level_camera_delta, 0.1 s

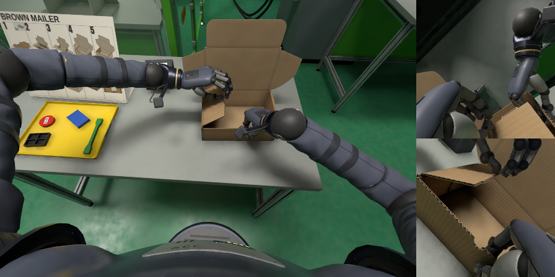R 137 525 349, -1 100 3, -23 -3 97, 0, tips 18 39 124, 22 51 126, 7 48 124, -11 45 120, -27 49 109. L 44 434 425, 67 74 0, -74 67 0, 6, tips 17 -46 117, 21 -62 123, 4 -71 124, -12 -73 122, -28 -75 109. Camera 1377, 0 85 53, 100 0 0

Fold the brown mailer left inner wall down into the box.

R500513499498500499501t503539476i496476487m498491495r500497499l500500500 L502507502500501501526t497528508i500491502m500500501r500502500l500501500
